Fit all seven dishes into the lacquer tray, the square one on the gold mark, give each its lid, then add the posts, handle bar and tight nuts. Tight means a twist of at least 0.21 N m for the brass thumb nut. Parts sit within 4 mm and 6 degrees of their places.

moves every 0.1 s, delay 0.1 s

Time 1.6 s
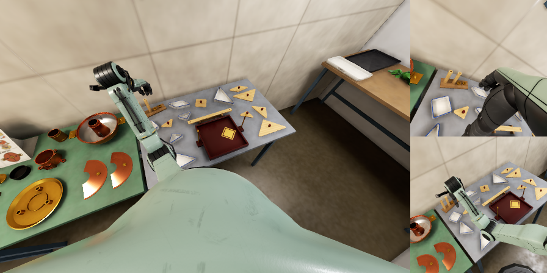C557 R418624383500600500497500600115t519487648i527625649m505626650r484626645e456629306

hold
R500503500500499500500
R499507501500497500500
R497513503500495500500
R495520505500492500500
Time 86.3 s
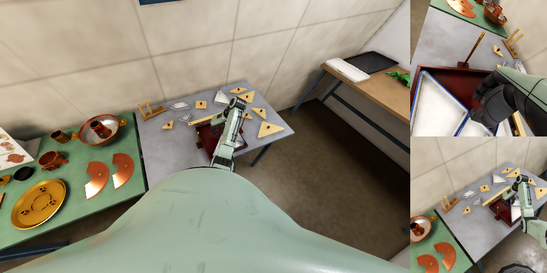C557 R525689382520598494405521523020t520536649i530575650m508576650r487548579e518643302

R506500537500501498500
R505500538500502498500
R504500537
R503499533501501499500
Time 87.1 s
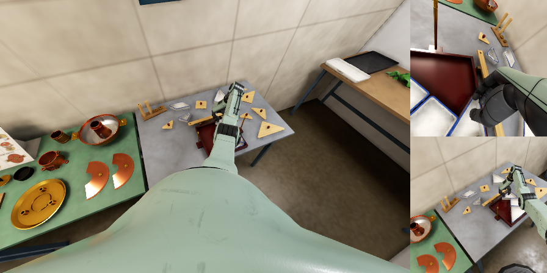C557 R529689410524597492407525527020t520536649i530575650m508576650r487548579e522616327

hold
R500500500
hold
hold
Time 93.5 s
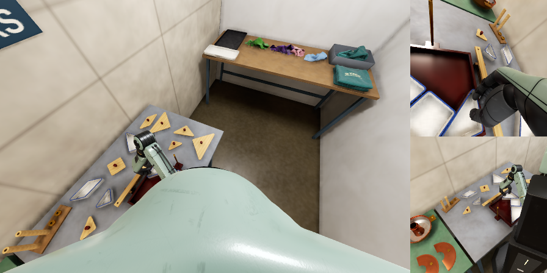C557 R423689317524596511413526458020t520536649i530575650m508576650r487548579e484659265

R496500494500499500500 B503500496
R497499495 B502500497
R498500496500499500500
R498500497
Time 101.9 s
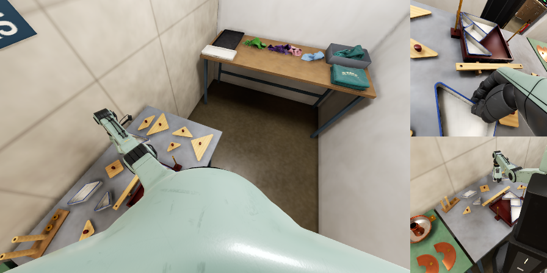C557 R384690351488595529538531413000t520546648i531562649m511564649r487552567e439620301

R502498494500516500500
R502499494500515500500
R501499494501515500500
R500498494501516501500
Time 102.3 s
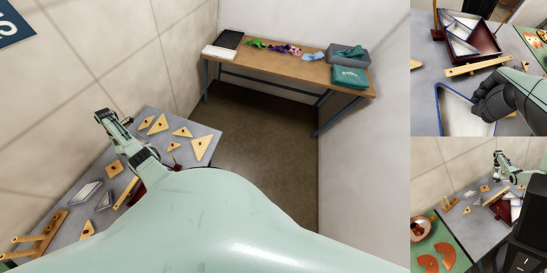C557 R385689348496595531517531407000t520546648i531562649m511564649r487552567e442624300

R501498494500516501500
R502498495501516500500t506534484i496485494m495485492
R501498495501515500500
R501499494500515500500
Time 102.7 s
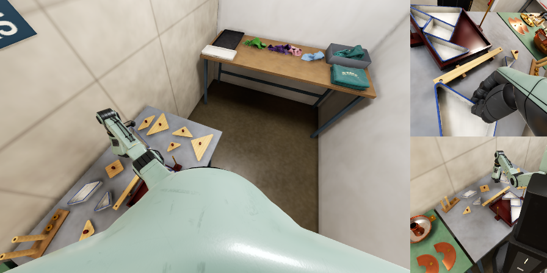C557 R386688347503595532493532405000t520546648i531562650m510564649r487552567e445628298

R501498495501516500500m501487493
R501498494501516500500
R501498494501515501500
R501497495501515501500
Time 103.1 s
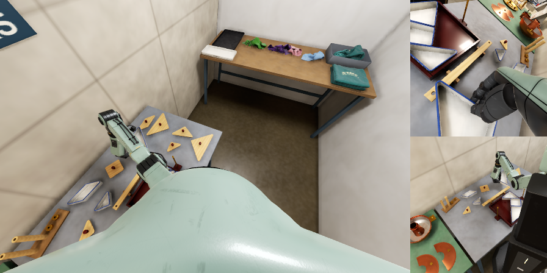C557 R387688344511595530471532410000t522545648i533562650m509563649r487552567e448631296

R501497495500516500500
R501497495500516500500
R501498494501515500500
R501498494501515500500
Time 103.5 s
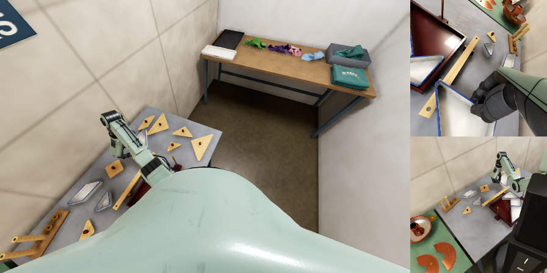C557 R388687342517595527450532419000t522545648i533562650m510563649r487552567e451635294

R502498494501515500500
R503498494500516499500
R502498494500516499500
R502499494501515500500
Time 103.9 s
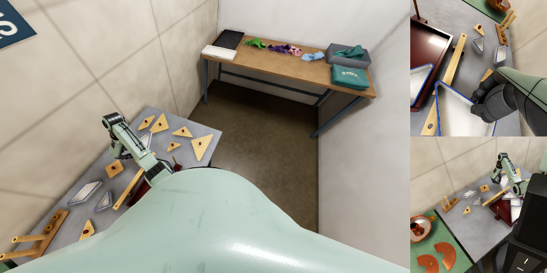C557 R389686340523595522433532433000t522545648i533562650m510563649r487552567e454639291

R503499493501515500500
R504498492501516500500
R504498492501516500500
R504499491500515499500
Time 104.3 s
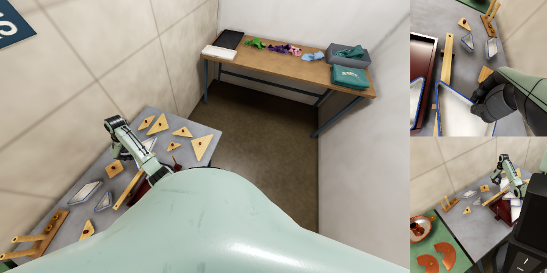C557 R391686337527595516418532452000t522545648i533562650m510563649r487552567e458643287

R503498491500515499500
R504498491500516500500
R505499491500516500500
R506500491500515499500
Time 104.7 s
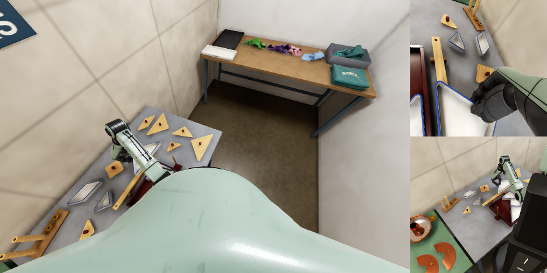C557 R392686333530595510410532470000t522545648i533562650m510563649r487552567e461647282

R505499491501515499500
R504499491501516499500t504535483i494484493
R504499491500516499500
R505498492500515500500
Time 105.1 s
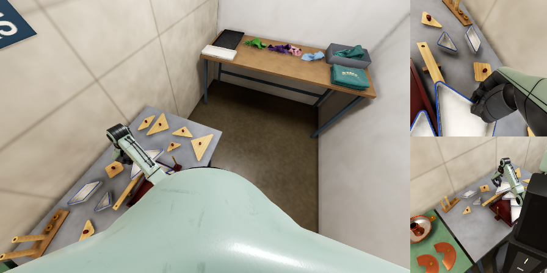C557 R395686329531595503405531492000t522545648i532562650m510563649r487552567e465650277

R506498492500515499500
R505498492500516499500
R505498491500516499500
R505498491500515499500
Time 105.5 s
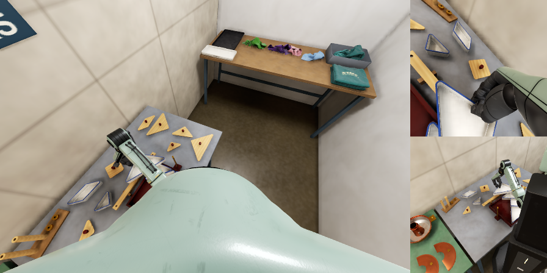C557 R398686325531595495406532515000t521546648i531562650m510563649r487552567e468653273

R505498492500515499500
R505498492500515500500
R506499492500515500500
R506499491500516499500
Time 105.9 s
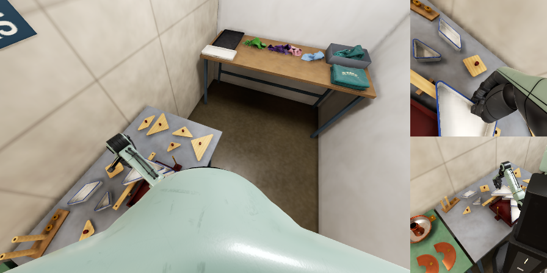C557 R400685320528595487414531540000t521546648i531562650m510563649r487552567e472655268

R506498491500516499500
R506499490500515499500
R507499489500515500500
R509499487500516500500
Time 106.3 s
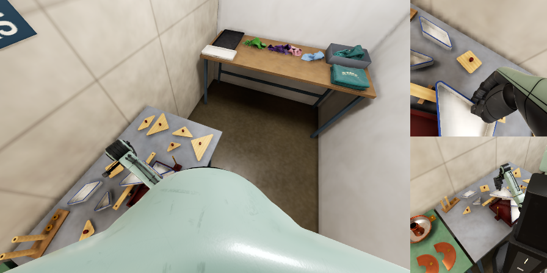C557 R403685316524595481426531559000t521546648i531562650m510563649r487552567e475657264

R513499484500516499500
R517500480500515499500
R520500475501515500500
R523500471501514500500
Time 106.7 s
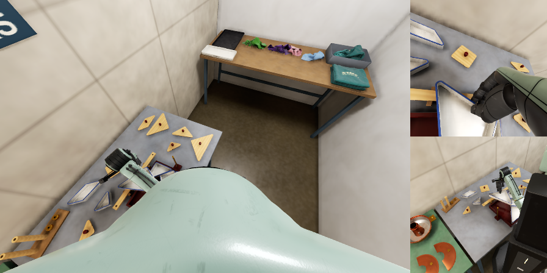C557 R407685309519595477440530574000t521546648i531562650m510563649r487552567e481659258

R527500469501514499500
R527501469501513499500t505536483i496484493m497488494
R524503471500512499500
R521506474499509499500
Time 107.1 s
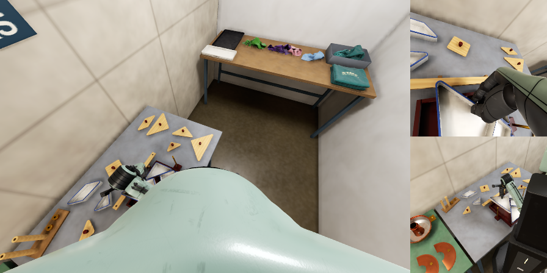C557 R419685295513596477460526588000t521546648i531562650m510563649r487552567e494662248

R515509479499504499500
R510510485499501499500
R505507491
R502504495
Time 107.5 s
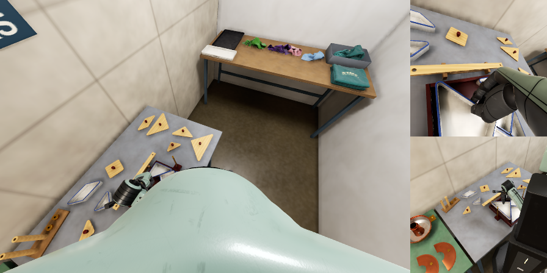C557 R426689285511597476468526591000t521546648i532562650m509563649r487552567e504662244

hold
hold
R500499500498500500500m498489495
hold
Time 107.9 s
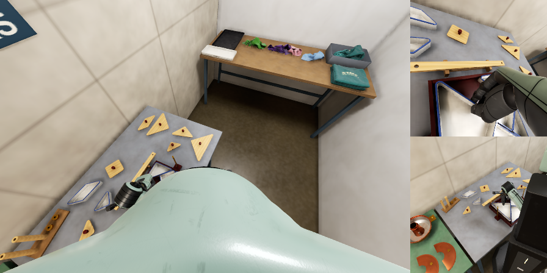C557 R427690284511596476468527591000t521546648i532562650m509563649r487552567e506662243

hold
R499501502498500499500
R498503503496499499500
R499504502
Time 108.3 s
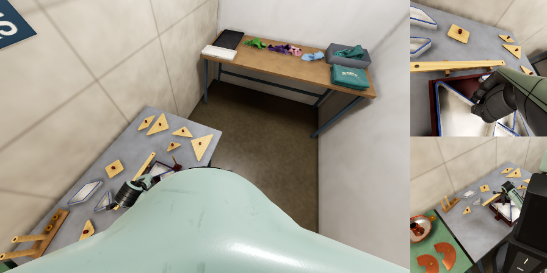C557 R427691284511596474468528590000t521546648i532562650m507563649r487552567e505662243

R500505501
R500505500499500500500
R500505500
R500505500
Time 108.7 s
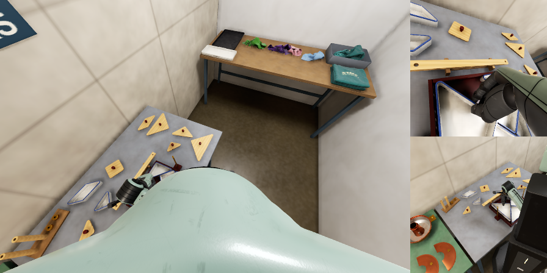C557 R426693285512595471467531589000t521546648i532562650m507563649r487552567e504662243

R500505500
R500505500
R500505500
R500505500
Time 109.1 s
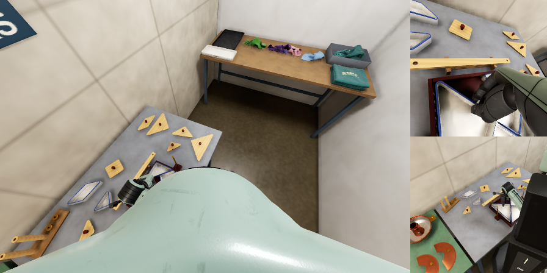C557 R426696285512595471467531589000t521546648i532562650m507563649r487552567e505662243

R501505500
R501505499t504535482i495484492m500490495
R501504498
R502502497
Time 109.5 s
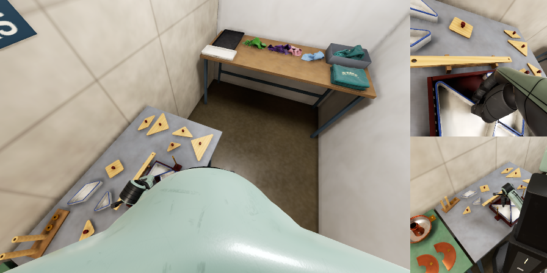C557 R427699284512595471467531589000t520546648i531562650m507563649r487552567e507662242

R503501497
R502500498
hold
hold
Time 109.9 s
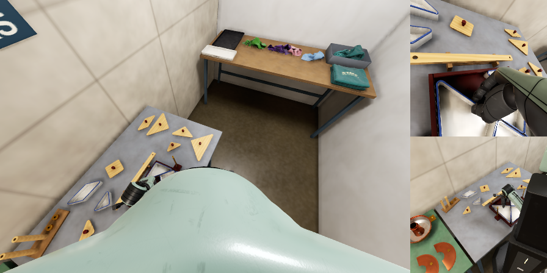C557 R427700283512595471467531589000t520546648i530563650m508564649r487552567e508661242

R500500500
R500501499500499500500
R500502499
R500501499500500500500
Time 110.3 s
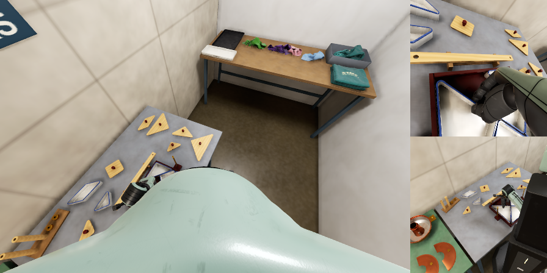C557 R427700283512595472466530589000t520546648i530563650m508564649r487552567e509661242

hold
R500500500500500500500
hold
hold
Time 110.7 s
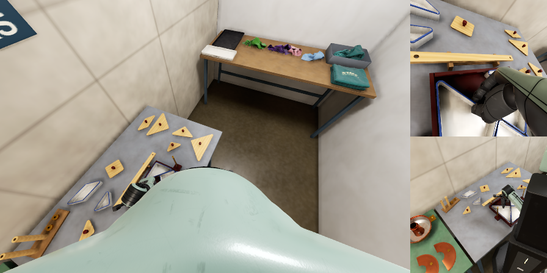C557 R427700283512595473466530589000t520546648i530563650m508563649r487552567e509661241

R500501500500500500500t502518493i498491497m499495498
Rt500499500i500499500m500499500
Ri500501500m500501500
hold
Rt500501500i500501500m500502500
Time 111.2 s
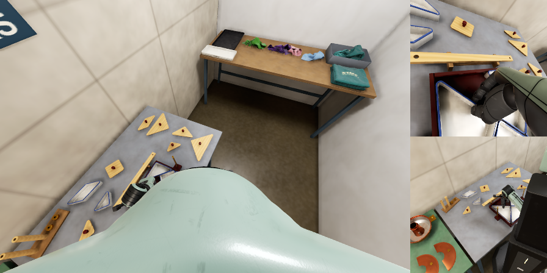C557 R427700283511596473466529589001t520543648i530563650m508564649r487552567e509661241

Rt500500499i500502500
Rt500496499i500506499m500506500r500500501
Rt500492499i501514500m500511500r500498505
Rt500491501i500511500r500499506
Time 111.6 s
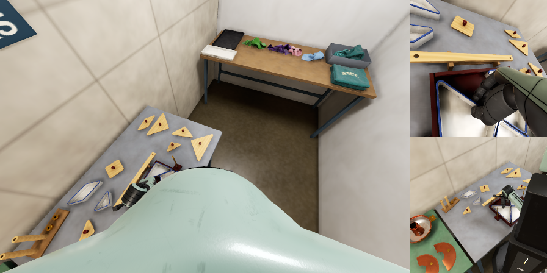C557 R427701283511596473466530589008t520541648i530568649m508568649r487552568e509661241

Rt500496501i500505501m500505501r500499506
Rt500500501i500502501r500499506
Rr500498505
Rr500498504
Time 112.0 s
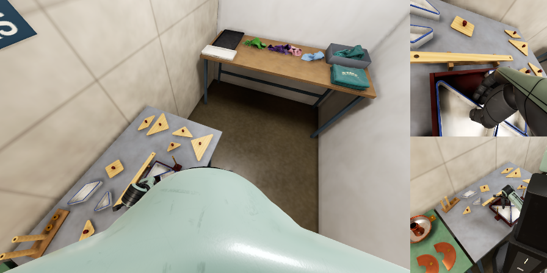C557 R427700283511596473466530589020t520536649i530575650m508576650r487550576e509661242

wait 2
Ri501502500r500500501
R500498500
R501494501i501503500
R500487501i500501500
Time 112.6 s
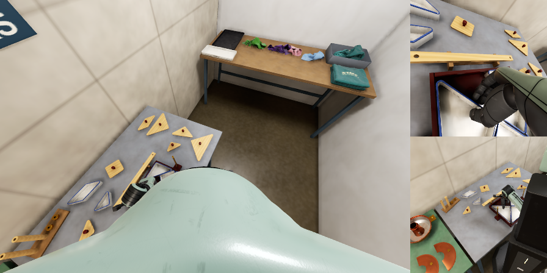C557 R427700283512596473466530589020t520536649i531576650m508576650r487548580e509661241

R500481501i500499500
R496476504501498501500
R489475509503495501500
R485477512504493502500
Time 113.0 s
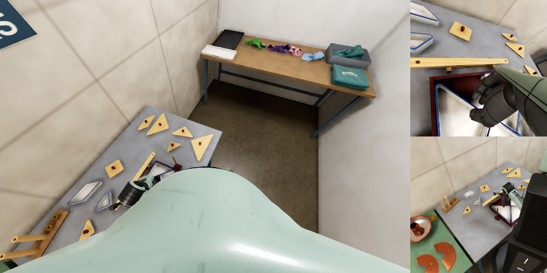C557 R427692284511596474465529589020t520536649i531576650m508576650r487548580e506662243

R484482511504492502500
R487487509504493502500
R491492507503496501500
R495496504501498501500
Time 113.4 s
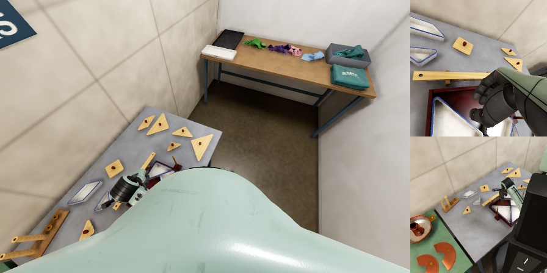C557 R421684289511598481455522586020t520536649i531576650m508576650r487548580e500662245

R498498502
hold
R500500500
hold
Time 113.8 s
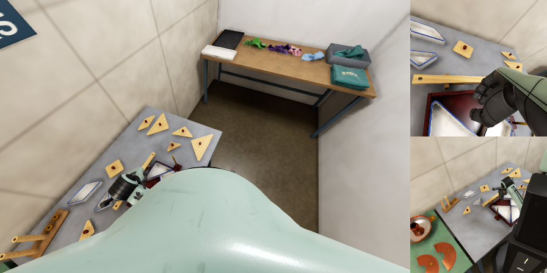C557 R419683291510598482453521586020t520536649i531576650m508576650r487548580e498662246

R497501499500499500500t500502500i499499500m500499500
R492501498500497500500t500506499i499497500m500497499r500500498
R486501497501495500500t500501500i500499500m500499500r500501500
R480501495501493500500
R473502494501490501500r500500501
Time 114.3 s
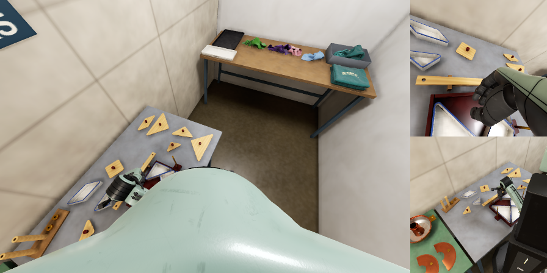C557 R416684290511598483449520584015t520540648i530574650m508574649r487548579e496662247

R465502492501488501500
R459503490501486501500
R456504488501484502500
R454505488501484502500
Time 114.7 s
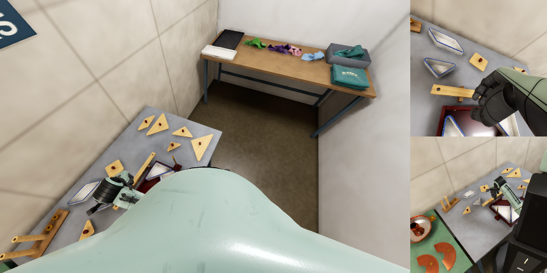C557 R401685287513598487435519574017t520538649i531575650m508574650r487548580e487661250

R453504489501484502500
R453503490500484502500
R453504490500483502500
R455505491501484503500
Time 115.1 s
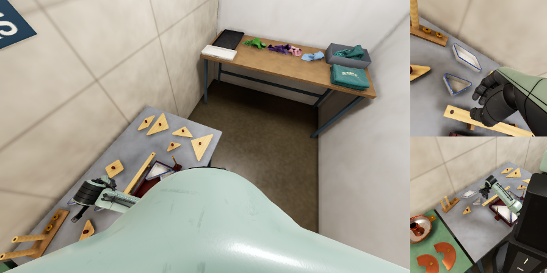C557 R380687282515598491419517556017t520538649i531575650m508574650r487548580e474658252

R459506492501486503500
R467509493500489502500
R478514495500492502500
R488515496500495502500
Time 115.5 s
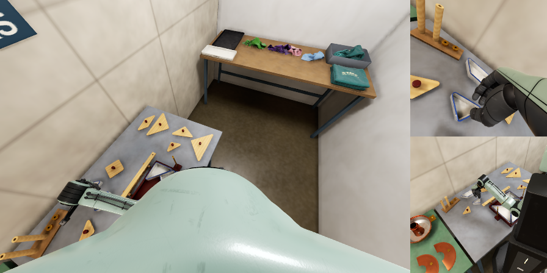C557 R362690279515599495408516537017t520538649i531575650m508574650r487548580e462654254

R494511498500497501500
R498507499
hold
hold
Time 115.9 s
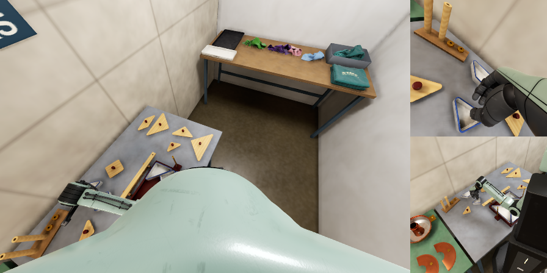C557 R358695278514599496406515532017t520538649i531575650m508574650r487548580e460653254

R500500500
hold
R500501500
R500505500
R500509499
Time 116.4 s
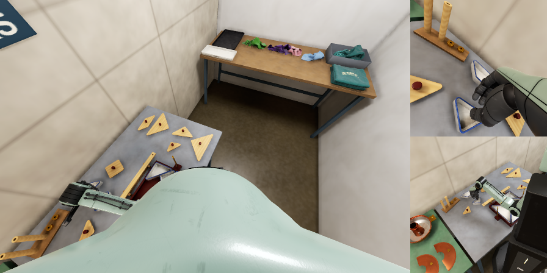C557 R358695278514599496406514532017t520538649i531575650m508574650r487548580e461654254

R500511499
R499511499
R499511499
R499509499
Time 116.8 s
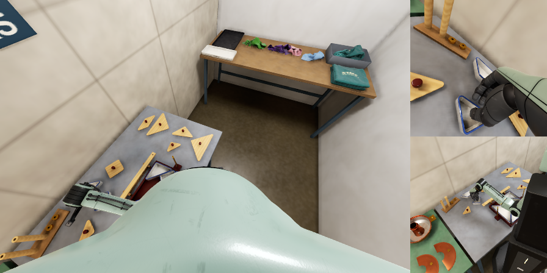C557 R358700278514599496406515532017t520538649i531575650m508574650r487548580e461654254

R500507500
R500504500
hold
hold
